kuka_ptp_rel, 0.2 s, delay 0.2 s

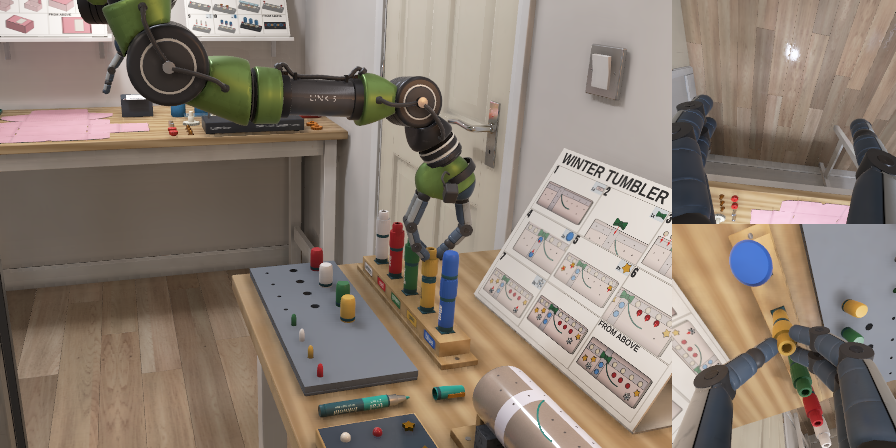R joints 6 13 74 -8 -53 -165, 586 -283 123, -9 4 -100, -95 31 10, 8, tips 0 -13 145, 12 13 146, -12 12 146. L joints 65 32 64 -38 -110 -74, 253 741 238, 0 0 -100, -100 0 0, 126, tips 0 75 145, 12 -74 147, -12 -74 147. Torso joints 842. Base. Camera 72 -1178 519, 34 88 -33, 93 -36 2

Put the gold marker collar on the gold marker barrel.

R: PTP_REL {A1 -0.42, A2 0.11, A3 -0.16, A4 -3.95, A5 -1.19, A6 7.26}
R: GRIP(0.0)
